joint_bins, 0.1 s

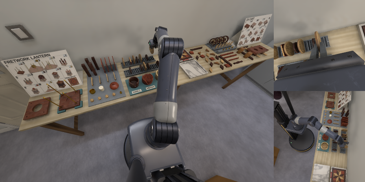R joints 16 59 39 12 50 -31, 786 -173 976, 55 0 -83, 15 -98 10, 8. Torso joints 474. Base. Head -12 57. Camera 10 139 1486, 53 -11 -84, -20 -98 0

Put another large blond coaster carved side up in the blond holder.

126 120 142 117 117 125 0 128 128 128 128 128 128
